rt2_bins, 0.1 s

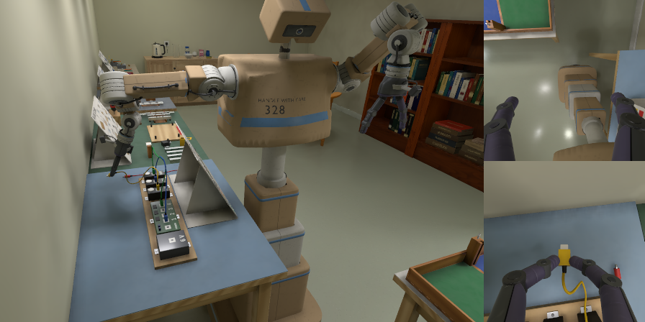R -191 -629 100, -8 -39 -92, -99 17 1, 12, tips 0 -15 146, 0 14 147. L 380 152 417, 0 0 -100, 0 -100 0, 126, tips 0 75 146, 0 -74 147. Base. Camera 1051 -572 705, -84 34 -43, 36 93 4

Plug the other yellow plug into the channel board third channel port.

0 136 131 129 134 127 139 255 128 128 128 128 129 128 128 128 128 128 128 128 0 128 128 128 128 128 128 128 128 128
